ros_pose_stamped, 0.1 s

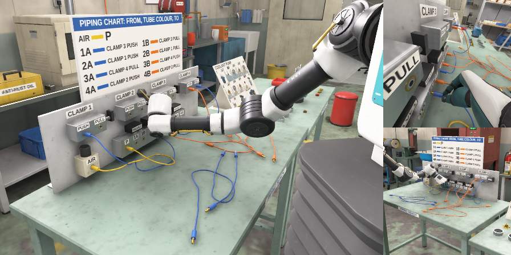R 418 -669 62, 33 -33 -88, -70 -71 0, 0, tips 14 41 126, 16 56 127, 6 43 74, -10 40 66, -22 39 60. Base. Camera 433 385 528, -12 -92 -38, -99 13 1
pose: {position: {x: 0.4177, y: -0.6688, z: 0.0619}, orientation: {x: 0.898, y: -0.368, z: 0.223, w: 0.091}}
gripper: {position: 0.0000}
thumb: {thumb_x: 0.0136, thumb_y: 0.0414, thumb_z: 0.1258}
index: {index_x: 0.0158, index_y: 0.0563, index_z: 0.1266}
middle: {middle_x: 0.0064, middle_y: 0.0433, middle_z: 0.0740}
ring: {ring_x: -0.0096, ring_y: 0.0404, ring_z: 0.0661}
little: {little_x: -0.0217, little_y: 0.0387, little_z: 0.0597}
base: {forward: 0.0000, left: 0.0000, turn_left: 0.000}

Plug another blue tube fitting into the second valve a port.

pose: {position: {x: 0.4219, y: -0.6712, z: 0.0614}, orientation: {x: 0.898, y: -0.367, z: 0.224, w: 0.091}}
thumb: {thumb_x: 0.0161, thumb_y: 0.0615, thumb_z: 0.1198}
index: {index_x: 0.0188, index_y: 0.0393, index_z: 0.1206}
middle: {middle_x: 0.0064, middle_y: 0.0434, middle_z: 0.0720}
ring: {ring_x: -0.0096, ring_y: 0.0404, ring_z: 0.0641}
little: {little_x: -0.0207, little_y: 0.0392, little_z: 0.0577}
base: {forward: 0.0000, left: -0.0001, turn_left: 0.000}
